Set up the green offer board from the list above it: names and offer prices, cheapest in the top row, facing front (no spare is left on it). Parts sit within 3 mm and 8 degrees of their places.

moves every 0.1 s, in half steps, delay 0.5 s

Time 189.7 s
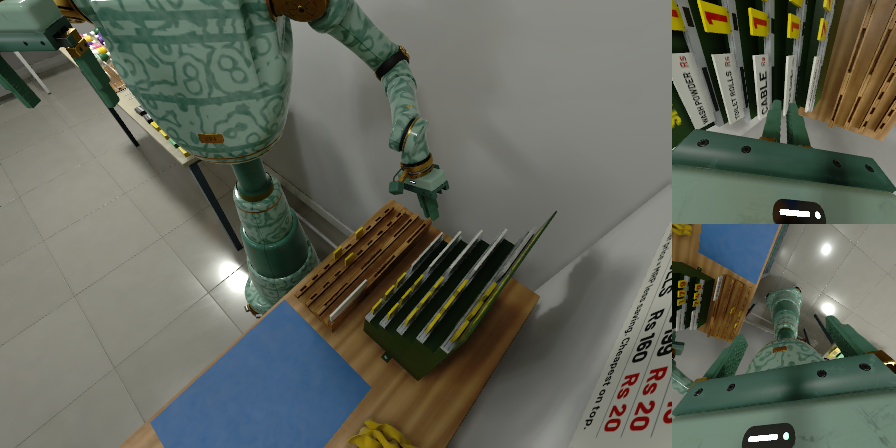C555 R403562349500600500400500503110e333513369 L552655363537586466452549572010e531606454

hold
L500500500
hold
hold
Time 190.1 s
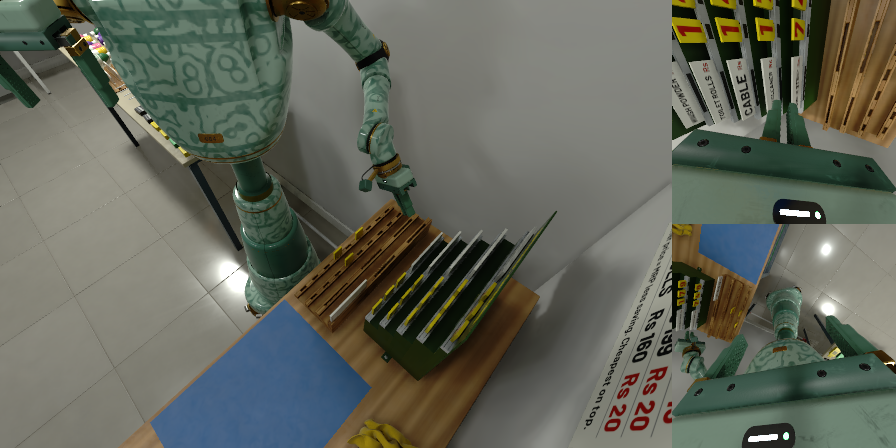C555 R403562349500600500400500503110e333513369 L543663371544579458463559572010e521607466

L500500500
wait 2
L500500500500500500540
L500500500500500500540
L500500500500500500540
L500500500500500500540
L500500502500500500540
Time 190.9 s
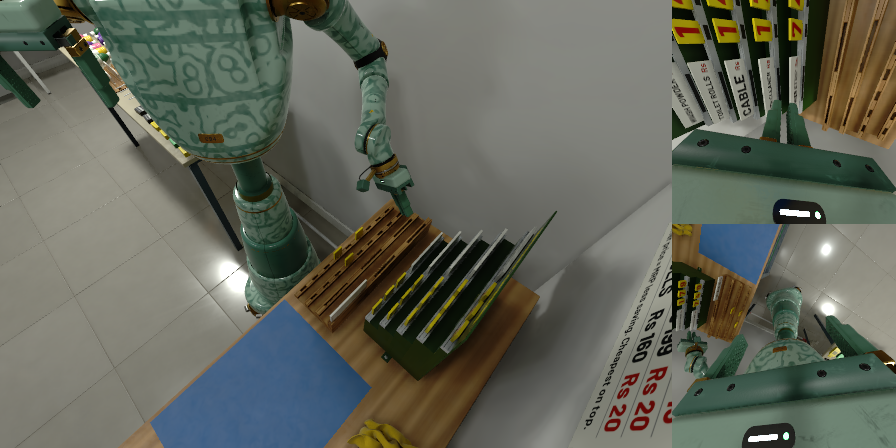C555 R403562349500600500400500503110e333513369 L542664372544579457463559571010e520607467

L500498502500500500521
L500498500
hold
hold
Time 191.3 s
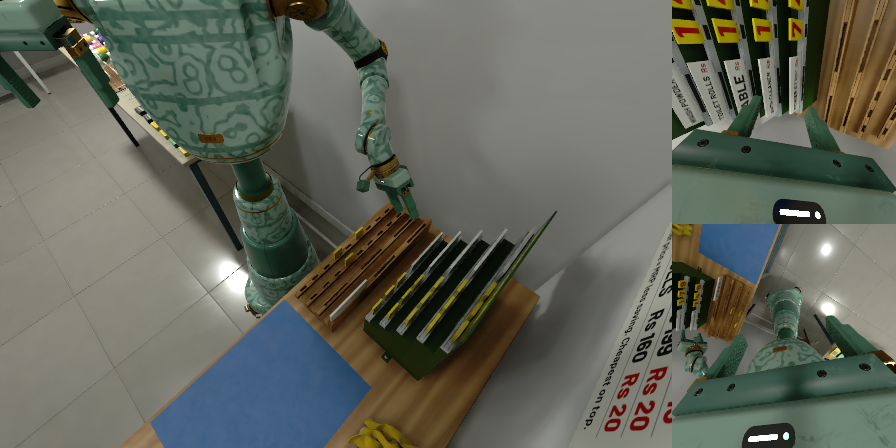C555 R403562349500600500400500503110e333513369 L542664372544579457463559571077e520607467

hold
hold
hold
hold
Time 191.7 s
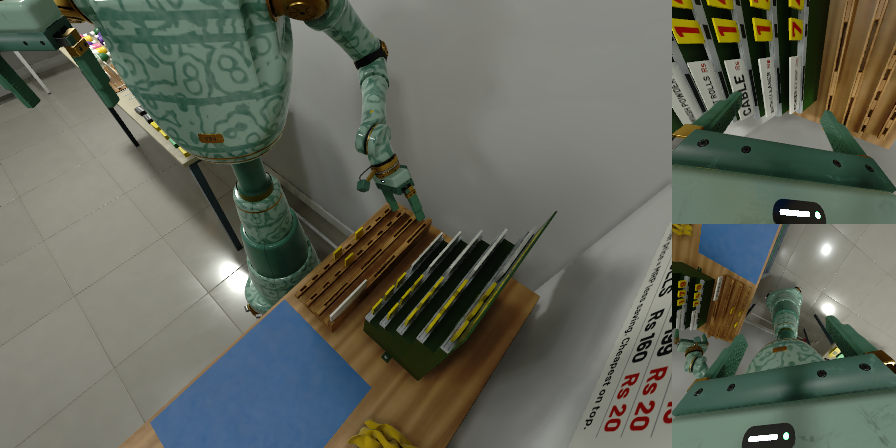C555 R403562349500600500400500503110e333513369 L543664372544579457463559571110e520607467

hold
hold
hold
hold
